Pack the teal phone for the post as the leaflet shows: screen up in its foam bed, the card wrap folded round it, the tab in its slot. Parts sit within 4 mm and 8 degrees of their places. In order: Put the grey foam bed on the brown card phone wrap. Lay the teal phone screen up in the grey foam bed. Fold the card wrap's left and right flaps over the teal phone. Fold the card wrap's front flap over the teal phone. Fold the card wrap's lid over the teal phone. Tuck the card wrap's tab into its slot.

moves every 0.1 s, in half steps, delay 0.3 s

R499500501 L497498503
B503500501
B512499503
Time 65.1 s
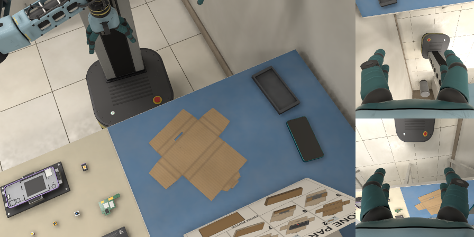C566 R439714409500600500595500531112t519434631i519566631m481566631r481434631e372669374 L522691435500600500405500470112t519566631i519434631m481434631r481566631e534645510

R497500500 L499500499 B524498506
B535498509
B544498511
B551497512
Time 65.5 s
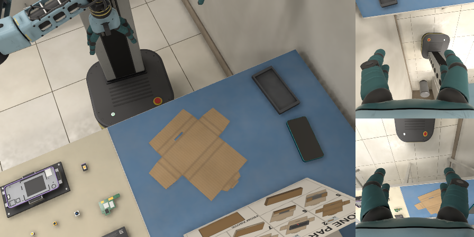C566 R440714407500600500595500531112t519434631i519566631m481566631r481434631e373669372 L523690434500600500405500469112t519566631i519434631m481434631r481566631e535645508

B554497513
B554497513
B551497513
B546497511
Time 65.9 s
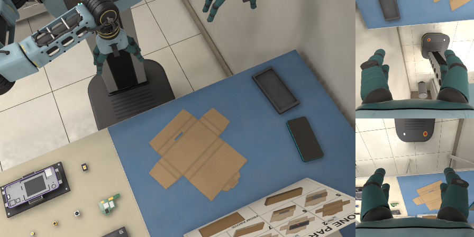C566 R448714388500600500594500534112t519434631i519566631m481566631r481434631e381669353 L530691417500600500406500466112t519566631i519434631m481434631r481566631e538645494

B539498509
B529498507
B517499504
hold
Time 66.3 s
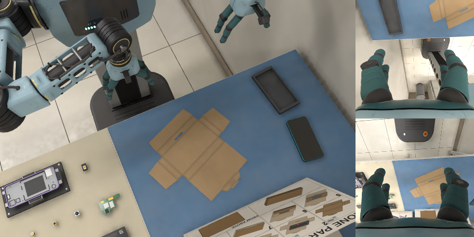C566 R456714368500600500593500538112t519434631i519566631m481566631r481434631e391669331 L537691400500600500407500462112t519566631i519434631m481434631r481566631e543645478

hold
hold
hold
hold
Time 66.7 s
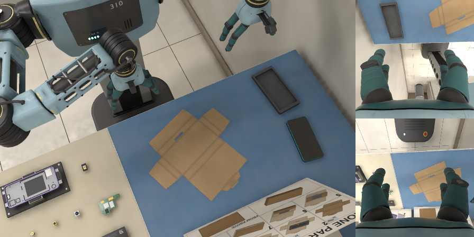C566 R459714363500600500592500539112t519434631i519566631m481566631r481434631e395669322 L540691395500600500408500462112t519566631i519434631m481434631r481566631e545645472

hold
hold
hold
hold
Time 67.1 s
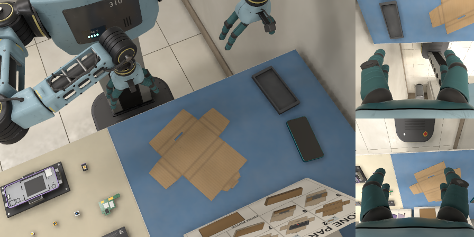C566 R459714363500600500592500539112t519434631i519566631m481566631r481434631e395669323 L540691395500600500408500462112t519566631i519434631m481434631r481566631e545645471

hold
hold
hold
R505502496499500496500
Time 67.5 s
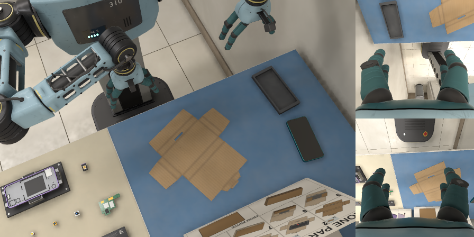C566 R459714363500600500592500539112t519434631i519566631m481566631r481434631e395669322 L539691396500600500408500462112t519566631i519434631m481434631r481566631e545645471

R516506485498502487500
R536512468495504474500e474506495
R553514448492504459500e458506494
R568514427486502445500e446506495
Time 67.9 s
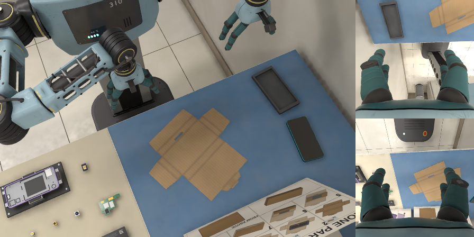C566 R459714363501600500592499538112t519434631i519566631m481566631r481434631e395669322 L540691396500600500408500462112t519566631i519434631m481434631r481566631e545645471

R578506407480498433500e435514496
R581494387469492426500e423516498
R574476372457484420500e411518501
R559460366443474418500e400520510 Le503504500
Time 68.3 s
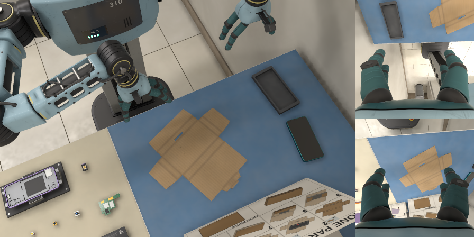C566 R470717353525597495590479537112t519434631i519566631m481566631r481434631e389670322 L540691396500600500408500462112t519566631i519434631m481434631r481566631e545646471

R535444374429464418500e392522519
R508436397415452423500e385520526 Le500496500
R486430431401438434500e386520535
R472426466385426446500e403510537
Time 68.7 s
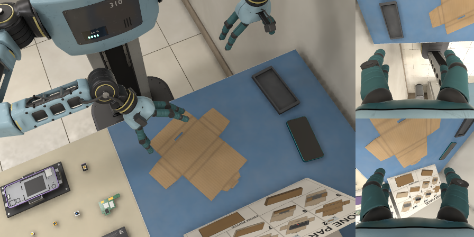C566 R484713331566572478569453555112t519434631i519566631m481566631r481434631e376673322 L540691396500600500408500462112t519566631i519434631m481434631r481566631e545646471

R468426497367416459500e421500534
R464442519354406475500
R454474529347402492500e460486520 Le502502499
R434520525348402511500e468482517
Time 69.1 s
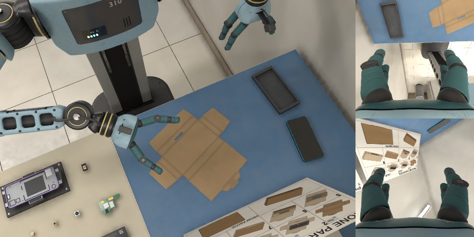C566 R483699319594527480526480595112t519434631i519566631m481566631r481434631e357675327 L539691396500600500408500462112t519566631i519434631m481434631r481566631e545645471

R408568507356404531500e474482515
R382602479368410547500e480480513
R359616448384420559500e486478511
R342612423402430569500e487478510
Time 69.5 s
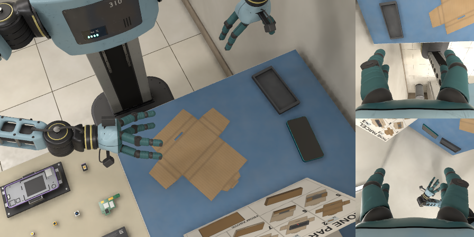C566 R475696324596522517473563573112t519434631i519566631m481566631r481434631e349672331 L539691396500600500408500462112t519566631i519434631m481434631r481566631e545645471

R334596409418442574500e489484508
R336576408434454575500
R346552415449464568500
R368532427462474559500
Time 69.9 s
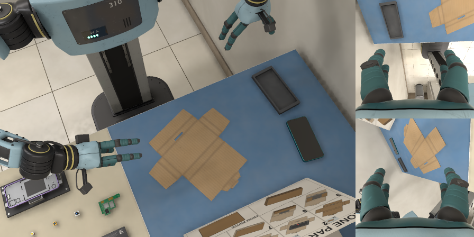C566 R451716316569567527431572501112t519434631i519566631m481566631r481434631e345669334 L539691395500600500408500462112t519566631i519434631m481434631r481566631e545646471

R395516443473482548500
R430508463484490532500
R461502482492496519500
hold
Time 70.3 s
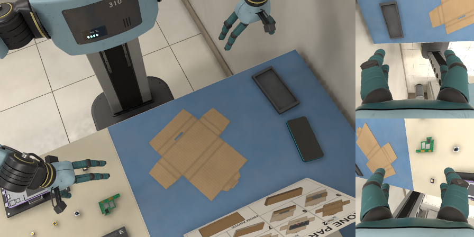C566 R425726301535593514413538467112t519434631i519566631m481566631r481434631e343667336 L539691395500600500408500462112t519566631i519434631m481434631r481566631e545645471

hold
hold
hold
hold
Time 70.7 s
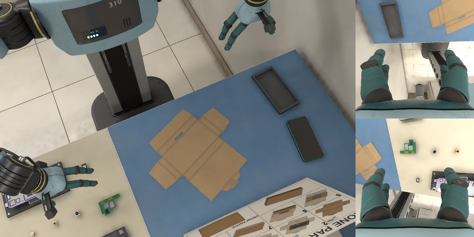C566 R418727297524596510411526463112t519434631i519566631m481566631r481434631e342667336 L539691395500600500408500462112t519566631i519434631m481434631r481566631e545645471

hold
hold
R498498504
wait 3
R498518501 L517522500t500499500i500501500m500501500r500499500
R500536500 L538548494500498500500t500495502i500508503m500508503r500492503
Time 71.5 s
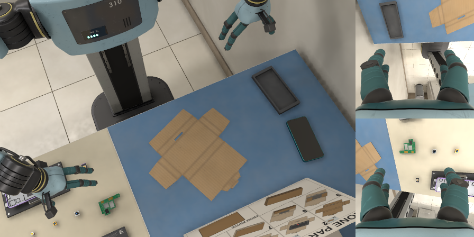C566 R418726298524597510411526463112t519434631i519566631m481566631r481434631e342666336 L539691395500600500408500462112t519566631i519434631m481434631r481566631e545645471

R500544500 L560576490500496500500t500497500i500503500m500503500r500497500
R501536502 L572592489500494500500t500491503i500514504m500514504r500486504
R500522503 L578602487499492498500t500498499i500501499m500501499r500499499
L579604488499492498500t500495501i500508502m500508502r500492502
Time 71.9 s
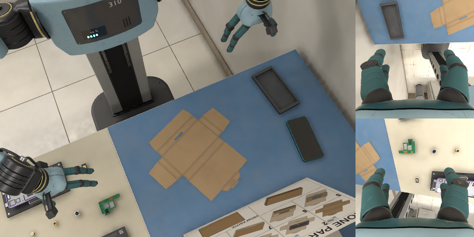C566 R418729298524597510411526463112t519434631i519566631m481566631r481434631e343667336 L542694395500600500408500461112t519565631i519435632m481435632r481565632e546646471

L579606488498492497500t500486502i500523502m500523502r500477502
L578608487499492496500t500499499i500499498m500499498r500501498
L575606486499492496500t500502498i500495497m500495497r500505497
L569602488500492497500t500500499i500499499m500499499r500502499
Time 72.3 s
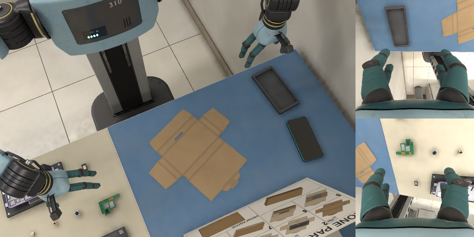C566 R419734298524597510411526463112t519434631i519566631m481566631r481434631e343669335 L555710392499600500410499457100t519559632i519443633m481443633r481557633e549649468

L558592491499494498500t500487501i500518501m500518501r500482501
L547580492498496497500t500498500i500503500m500503500r500497500
L532564496t500506498i500491497m500491497r500508497
L519548498i500486497m500486497r500514497
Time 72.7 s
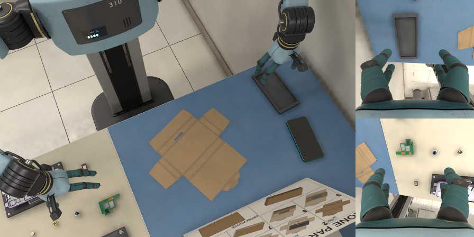C566 R419734298524597510411526463112t519434631i519566631m481566631r481434631e343669335 L568729390499600501412499453093t519555632i519447633m481447633r481554633e554657463

L508528501
L503512500
hold
hold
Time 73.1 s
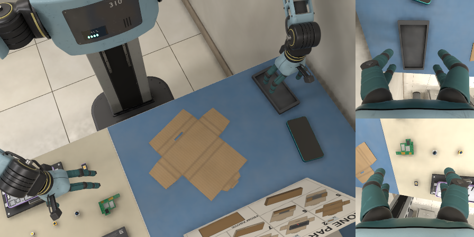C566 R419734298524597510411526463112t519434631i519566631m481566631r481434631e343669335 L575741389499600500413500451091t519555631i519447632m481447632r481552632e557664460

hold
hold
hold
L497498502
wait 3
L494530512
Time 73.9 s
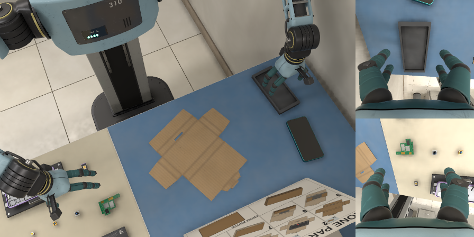C566 R419734298524597510411526463112t519434631i519566631m481566631r481434631e343669335 L575743388500600500413500451097t519556631i519444631m481444631r481556631e557664459

L492560519
L490580520
L492578516
L494564509
L496546505500500500500
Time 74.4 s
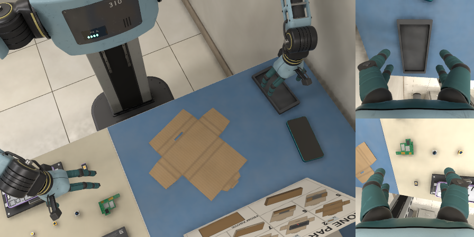C566 R418734298524597510411526463112t519434631i519566631m481566631r481434631e343669335 L575747390500600500413500451097t519557631i519444631m481444631r481556631e557664459

L497526502
hold
hold
Lt500493500i500506500m500506500r500494500
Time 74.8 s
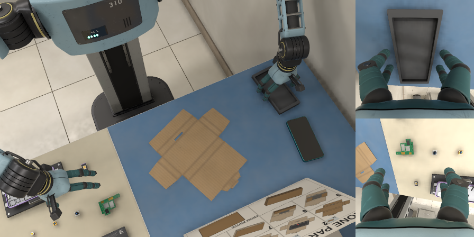C566 R419734298524597510411526463112t519434631i519566631m481566631r481434631e343669335 L574759391500600500413500451097t519557631i519444631m481444631r481556631e558669458

Lt500487500i500512500m500512500r500488500
Lt500487500i500512500m500512500r500488500
Lt500494500i500512500m500512500r500488500
Lt500498500i500503500m500503500r500498500
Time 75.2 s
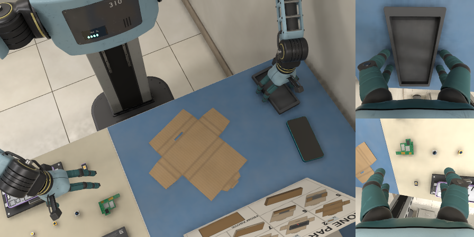C566 R419734298524597510411526463112t519434631i519566631m481566631r481434631e343669335 L574761392500600500413500451095t519555631i519445631m481445631r481556631e558670458

Lt500494501i500509501m500508501r500493501
Lt500490501i500514501m500513501r500487501
Lm500514501
Lt500490500
Li500515500
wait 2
L488470494
L475442484500502500500
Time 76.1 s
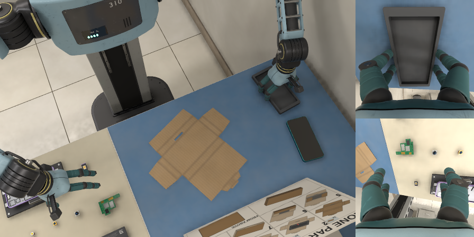C566 R419734298524597510411526463112t519434631i519566631m481566631r481434631e343669335 L574761392500600500413500451079t519547631i519451631m481452631r481547631e558670458

L445422464500514500500
L418422444500528500500
L393434427500546500500
L382448419500558500500
L375462413500568500500
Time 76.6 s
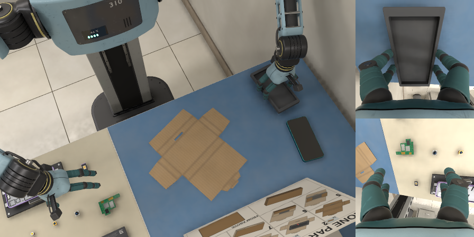C566 R419734298524597510411526463112t519434631i519566631m481566631r481434631e343669335 L570753389500600500412500453079t519547631i519452631m481452631r481547631e558667458

L373472410500574500500
L370482410500578500500
L366488408500580500500
L366494408498580501500e467572360
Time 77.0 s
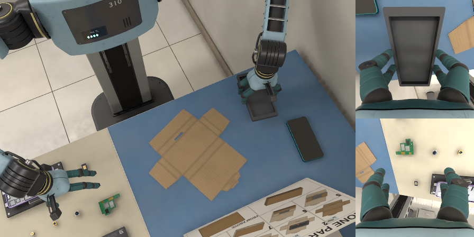C566 R418734298524597510411526463112t519434631i519566631m481566631r481434631e343669335 L551743376500600500402500483079t519547631i519452631m481452631r481547631e559681451

L367500409498576501500e464542362
L375508416498568501500e466512371
L385512423498558501500e460504383
L402518433498544501500
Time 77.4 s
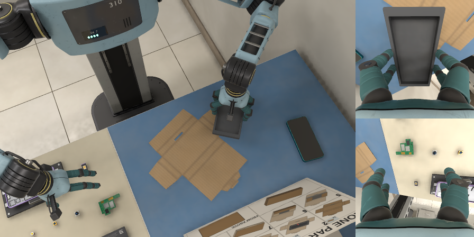C566 R419734298524597510411526463112t519434631i519566631m481566631r481434631e343669335 L532741362500600501403500523079t519547631i519452631m481452631r481547631e556700430

L419522446498530501500
L442528463498516501500
L463528478
L483520490
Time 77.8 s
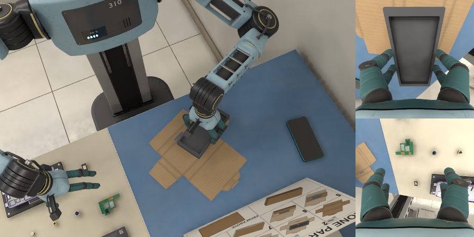C566 R418734298524597510411526463112t519434631i519566631m481566631r481434631e343669335 L509743346500600501421500562079t519547631i519452631m481452631r481547631e549702409

L493510498
L498504501498500501500
hold
hold
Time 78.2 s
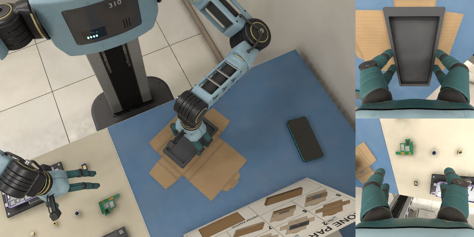C566 R418734298524597510411526463112t519434631i519566631m481566631r481434631e343669335 L500748340500600501426500567079t519547631i519452631m481452631r481547631e544705402

L501498502
hold
hold
L502498503
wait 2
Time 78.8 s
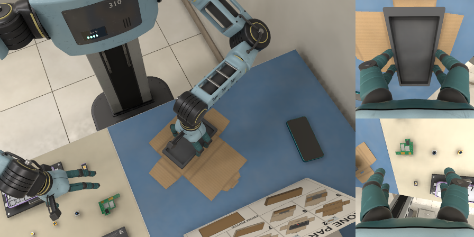C566 R418734298524597510411526463112t519434631i519566631m481566631r481434631e343669335 L500748340500600500426500567079t519547631i519452631m481452631r481547631e544705402

L501500502
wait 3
L500518503500502500500
L500540503
L500554503
L501554502
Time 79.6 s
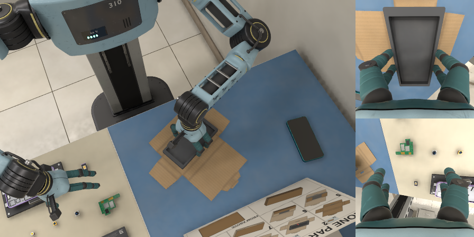C566 R418734298524597510411526463112t519434631i519566631m481566631r481434631e343669335 L501748340500600500426500567079t519547631i519452631m481452631r481547631e544705402

L501544502
L501532502
L500518503
Lt500493500i500511500m500510500r500491500
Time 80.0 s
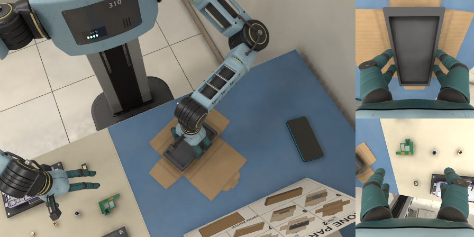C566 R418734298524597510411526463112t519434631i519566631m481566631r481434631e343669335 L500756340500600501427499568079t519547631i519452631m481452631r481547631e543707403

Lt500498500i500504500m500503500r500497500
Lt500501500i500499500m500499500r500501500
Lt500503500i500497500m500497500r500503500
Lt500505500i500495500m500495500r500505500
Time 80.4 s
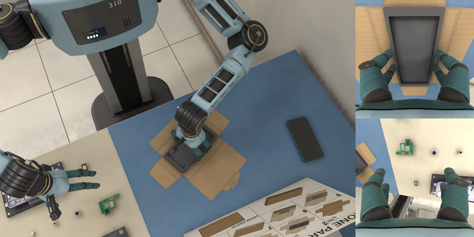C566 R418734298524597510411526463112t519434631i519566631m481566631r481434631e343669335 L500760340500600500427500568079t519547631i519451631m481452631r481547631e543708404

Lt500510500i500491500m500491500r500509500
Lt500507500i500494500m500494500r500507500
Li500497500m500497500
hold
hold
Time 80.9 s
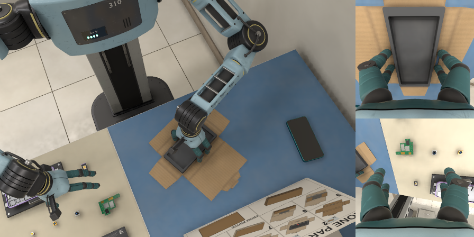C566 R418734298524597510411526463112t519434631i519566631m481566631r481434631e343669335 L500760340500600500427500568095t519555631i519444631m481445631r481554631e543708404

L511472502
L527444502
L559424506500496500500
L586424508500490500500
L610436510500478500500
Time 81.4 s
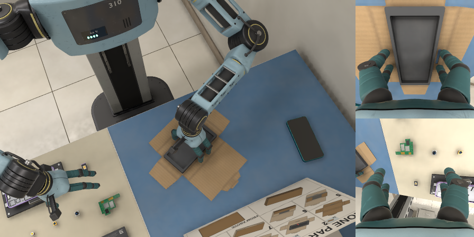C566 R418734298524597510411526463112t519434631i519566631m481566631r481434631e343669335 L501758340500600500427500568098t519557631i519443631m481443631r481557631e543708404

L623448511500468500500t500499500i500501500m500501500
L630460510500458500500t500495501i500507501m500506501r500494501e530474543
L633468511500450500500t500498500i500502500m500502500r500498500
L633474511502444499500t500496501i500505501m500505501r500495501
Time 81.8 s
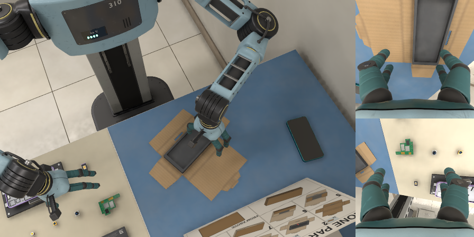C566 R418734298524597510411526463112t519434631i519566631m481566631r481434631e343669335 L516746341500600500421500562098t519557631i519443631m481443631r481557631e549701408

L633480511500442497500t500500499i500500499m500500499r500499499
L634486509500440497500t500497500i500505500m500504500r500497500
L636490511499440498500t500500499i500500499m500500499r500500499
L636494511499442498500t500496500i500505500m500505500r500496500
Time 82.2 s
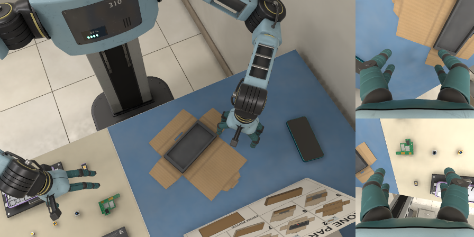C566 R418734298524597510411526463112t519434631i519566631m481566631r481434631e343669335 L539740342499600500407499536090t519553632i519447632m481447632r481553632e554697416

L636496511499446498500t500501500i500499500m500499500r500500499
L630502510500450497500t500501500r500501500
L624506509500456497500
L609510509500466497500
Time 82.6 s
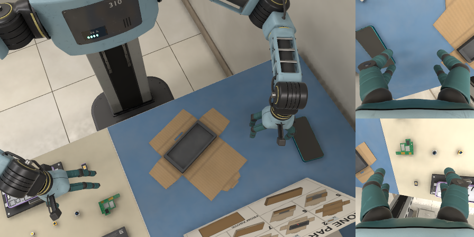C566 R418734298524597510411526463112t519434631i519566631m481566631r481434631e343669335 L563739344499600500400499501084t519551631i519450631m481450631r481551631e557693420

L590516507500476497500i500499500
L568518507499486496500
L545520504
L522514503
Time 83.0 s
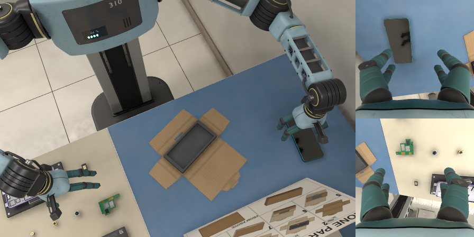C566 R419734298524597510411526463112t519434631i519566631m481566631r481434631e343669335 L584740345498600500403499477088t519552631i519449631m481448631r481552631e556691417

L508508501
hold
hold
L497498502500500500500
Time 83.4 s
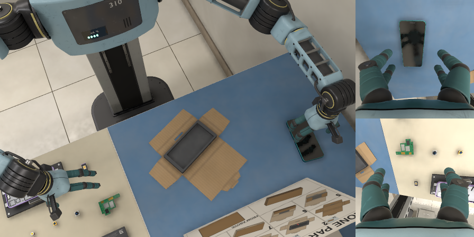C566 R419734298524597510411526463112t519434631i519566631m481566631r481434631e343669335 L592743346500600500404500472088t519552631i519448631m481448631r481553631e556690414

L497498502
L500512503
L504536502
L504560502
L504572502500502500500
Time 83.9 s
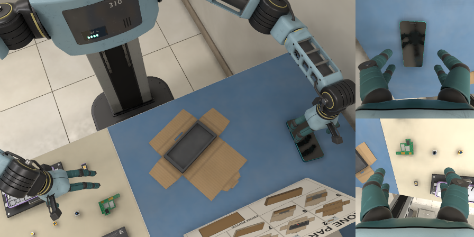C566 R418734298524597510411526463112t519434631i519566631m481566631r481434631e343669335 L592743346500600500404500472088t519552631i519448631m481448631r481553631e556690414

L502570503
L501560502
L500546503
L498534501
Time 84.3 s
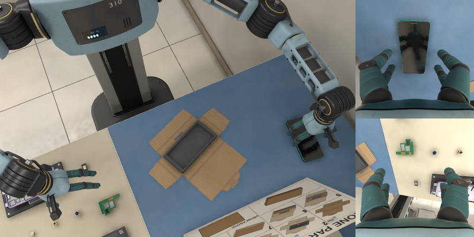C566 R419734298524597510411526463112t519434631i519566631m481566631r481434631e343669335 L593753345499600500404499473088t519552631i519448631m481448631r481553631e554693412

L500520503
L500510503
L500510503t500488500i500511500m500511500r500489500
hold
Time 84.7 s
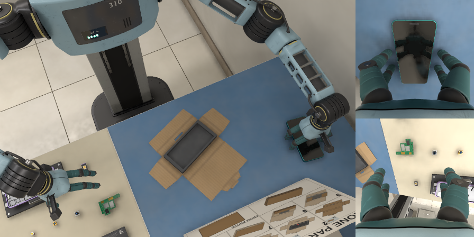C566 R418734298524597510411526463112t519434631i519566631m481566631r481434631e343669335 L593761345500600500404500473088t519552631i519448631m481448631r481553631e552696410

Lt500487500i500512500m500512500r500488500
Lt500494500i500512500m500512500r500488500
Lt500494500i500506500m500511500r500489500
Lt500494500i500506500m500506500r500494500
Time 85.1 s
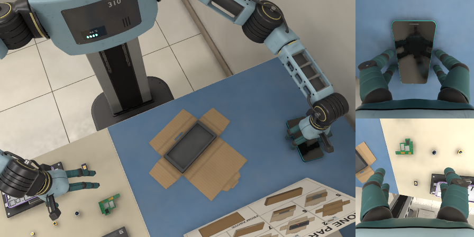C566 R418734298524597510411526463112t519434631i519566631m481566631r481434631e343669335 L593761345500600500404500473077t519546631i519452631m481451631r481549631e552696410

Li500506500m500506500r500494500
Lr500494501
Li500501501
Lm500506501
Lt500499501m500502501
Li500501500
Lt500497500i500505500m500505500
